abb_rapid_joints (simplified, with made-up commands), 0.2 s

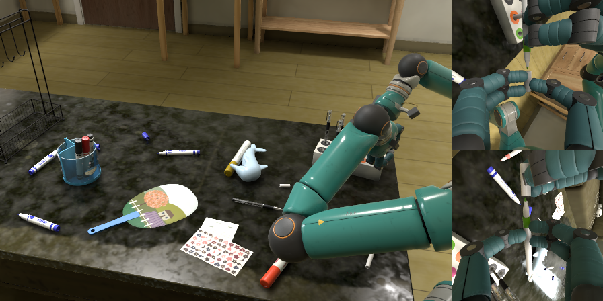R joints 91 54 -31 113 94 -76 -19, 517 1 617, -8 71 -70, 8 70 71, 3, tips 0 -10 129, 12 10 130, -12 9 130. L joints 85 56 -28 137 -105 75 -1, 455 -2 626, 15 -70 -70, -1 -71 71, 2, tips 0 11 129, 12 -8 131, -12 -10 130. Torso joints 105. Base. Camera -35 905 1277, 65 -51 -57, -62 -79 0
T_ROB_R: MoveAbsJ [91.4,54.2,-30.9,113.0,94.5,-75.7,-19.1], v10, fine, tool0;
T_ROB_R: g_MoveTo 2.6;
T_ROB_R: Set_thumb [0.0,-10.2,129.2];
T_ROB_R: Set_index [11.5,9.6,130.3];
T_ROB_R: Set_middle [-11.5,9.5,130.2];
T_ROB_L: MoveAbsJ [85.2,56.0,-27.8,137.1,-105.0,75.0,-1.2], v10, fine, tool0;
T_ROB_L: g_MoveTo 2.5;
T_ROB_L: Set_thumb [0.0,10.8,129.3];
T_ROB_L: Set_index [11.5,-7.7,130.7];
T_ROB_L: Set_middle [-11.5,-9.7,130.3];
Set_torso [105.0];
Set_base [0.0,0.0,0.0];

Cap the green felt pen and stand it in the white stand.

T_ROB_R: MoveAbsJ [92.2,53.7,-31.0,110.5,94.9,-76.3,-20.7], v60, fine, tool0;
T_ROB_R: g_MoveTo 0.0;
T_ROB_R: Set_thumb [0.0,4.6,118.2];
T_ROB_R: Set_index [11.5,-3.3,122.2];
T_ROB_R: Set_middle [-11.5,-3.4,122.2];
T_ROB_L: g_MoveTo 0.0;
T_ROB_L: Set_thumb [0.0,-5.8,113.9];
T_ROB_L: Set_index [11.5,0.0,127.2];
T_ROB_L: Set_middle [-11.5,5.3,121.1];
Set_base [0.1,-0.1,0.0];
